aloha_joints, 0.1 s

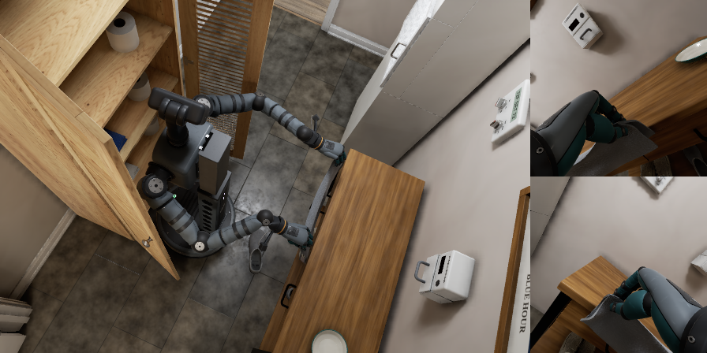R joints -65 47 -127 79 -32 -49 -41, -542 -322 899, -46 -5 -89, -88 -10 46, 3, tips 15 35 126, 21 53 126, 4 53 127, -13 47 122, -28 49 109. L joints -63 21 -129 83 -15 -62 -45, -542 109 899, -47 -3 -88, 88 6 -47, 3, tips 15 -34 126, 22 -51 126, 4 -53 126, -13 -53 121, -28 -50 109. Torso joints 603. Camera -346 549 2402, 4 -39 -92, -91 -39 13
[-1.092, 0.368, -2.260, 1.441, -0.257, -1.088, -0.778, 0.03, 0.015, -0.034, 0.126, 0.022, -0.051, 0.126, 0.004, -0.053, 0.126, -0.013, -0.053, 0.121, -0.028, -0.050, 0.109, -1.133, 0.820, -2.217, 1.383, -0.561, -0.852, -0.712, 0.03, 0.015, 0.035, 0.126, 0.021, 0.053, 0.126, 0.004, 0.053, 0.127, -0.013, 0.047, 0.122, -0.028, 0.049, 0.109, 0.603]

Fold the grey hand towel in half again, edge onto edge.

[-1.084, 0.349, -2.252, 1.319, -0.213, -0.946, -0.781, 0.00, 0.016, -0.049, 0.122, 0.021, -0.044, 0.123, 0.004, -0.049, 0.125, -0.013, -0.052, 0.121, -0.028, -0.050, 0.109, -1.126, 0.738, -2.203, 1.260, -0.475, -0.754, -0.731, 0.00, 0.016, 0.056, 0.119, 0.020, 0.040, 0.121, 0.004, 0.046, 0.124, -0.013, 0.047, 0.122, -0.028, 0.049, 0.109, 0.603]
